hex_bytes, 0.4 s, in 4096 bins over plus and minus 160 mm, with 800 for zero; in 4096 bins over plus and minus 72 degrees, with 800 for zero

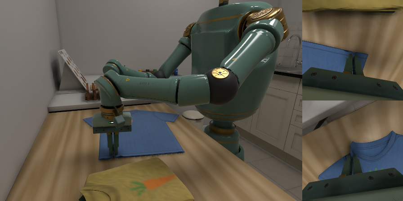R -180 327 910, 0 100 0, 98 0 18, 6. L -113 326 533, -1 100 0, -98 -1 -18, 4. Base. Camera 347, 0 29 96, 100 -2 0

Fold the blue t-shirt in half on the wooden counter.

7F87F8689800800800EF67FD801690800800800FFF800800800
